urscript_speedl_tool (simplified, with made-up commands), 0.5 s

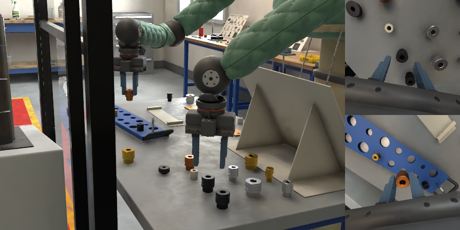R -146 332 1496, 0 100 0, 98 0 -22, 28. L 92 386 979, 0 100 0, 97 0 -22, 52. Base. Camera 462, 0 27 96, 100 -1 0

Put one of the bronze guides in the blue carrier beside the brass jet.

right: speedl(in_tool([0.015, -0.059, 0.122, 0.00, 0.00, 0.00]), a=5)
right: rq_move(218)
left: speedl(in_tool([0.000, 0.000, 0.000, 0.00, 0.00, 0.00]), a=5)
left: rq_move(135)
set_base([0.000, 0.000, 0.000])
